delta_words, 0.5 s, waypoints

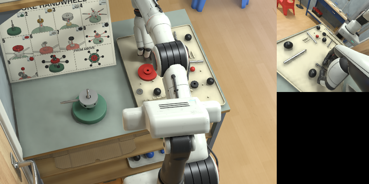R 97 1428 1127, -5 99 13, 40 14 -91, 8, tips 24 46 155, 25 87 156, 9 62 105, -14 57 94, -30 56 84. Base. Camera 2333, 3 84 54, 100 -3 0

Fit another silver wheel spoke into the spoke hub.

R down 1 tipaway 0 close 7t500506500i501492500m500500500r500500500l500500500 B500500500
